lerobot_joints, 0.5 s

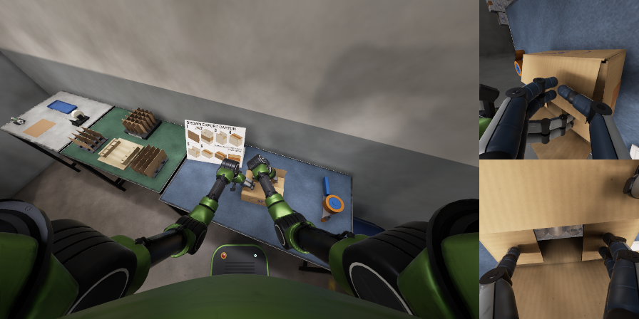R joints -17 13 71 -38 -97 -54, 542 -160 127, 19 -3 -98, 25 97 2, 126, tips 0 -71 146, 12 73 146, -12 70 147. L joints -23 12 74 6 -78 -90, 480 -65 148, -19 -70 -69, 34 62 -71, 0, tips 0 6 143, 12 -11 146, -12 -11 147. Torso joints 837. Base. Head 0 57. Camera 102 0 1030, 54 0 -84, 0 -100 0
{"right_j1.pos": -17.3, "right_j2.pos": 13.0, "right_j3.pos": 70.9, "right_j4.pos": -38.0, "right_j5.pos": -97.3, "right_j6.pos": -54.2, "right_grip.pos": 100, "right_thumb_x.pos": 0.0, "right_thumb_y.pos": -71.2, "right_thumb_z.pos": 146.1, "right_index_x.pos": 11.5, "right_index_y.pos": 73.0, "right_index_z.pos": 146.2, "right_middle_x.pos": -11.5, "right_middle_y.pos": 70.1, "right_middle_z.pos": 147.0, "left_j1.pos": -22.8, "left_j2.pos": 11.6, "left_j3.pos": 73.6, "left_j4.pos": 5.6, "left_j5.pos": -78.0, "left_j6.pos": -90.3, "left_grip.pos": 0, "left_thumb_x.pos": 0.0, "left_thumb_y.pos": 6.4, "left_thumb_z.pos": 143.4, "left_index_x.pos": 11.5, "left_index_y.pos": -10.5, "left_index_z.pos": 146.3, "left_middle_x.pos": -11.5, "left_middle_y.pos": -10.6, "left_middle_z.pos": 146.5, "t1.pos": 837.2, "forward.pos": 0.0, "left.pos": 0.0, "turn_left.pos": 0.0, "pan.pos": 0.0, "tilt.pos": 57.1}

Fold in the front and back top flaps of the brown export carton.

{"right_j1.pos": -17.2, "right_j2.pos": 13.0, "right_j3.pos": 70.7, "right_j4.pos": -38.0, "right_j5.pos": -97.2, "right_j6.pos": -54.3, "right_grip.pos": 100, "right_thumb_x.pos": 0.0, "right_thumb_y.pos": -72.0, "right_thumb_z.pos": 146.2, "right_index_x.pos": 11.5, "right_index_y.pos": 70.0, "right_index_z.pos": 147.0, "right_middle_x.pos": -11.5, "right_middle_y.pos": 70.3, "right_middle_z.pos": 146.8, "left_j1.pos": -23.2, "left_j2.pos": 12.8, "left_j3.pos": 69.7, "left_j4.pos": 4.4, "left_j5.pos": -75.0, "left_j6.pos": -89.9, "left_grip.pos": 9, "left_thumb_x.pos": 0.0, "left_thumb_y.pos": 18.0, "left_thumb_z.pos": 147.7, "left_index_x.pos": 11.5, "left_index_y.pos": -10.4, "left_index_z.pos": 145.8, "left_middle_x.pos": -11.5, "left_middle_y.pos": -10.5, "left_middle_z.pos": 146.6, "t1.pos": 836.9, "forward.pos": 0.0, "left.pos": 0.0, "turn_left.pos": 0.0, "pan.pos": 0.2, "tilt.pos": 57.1}
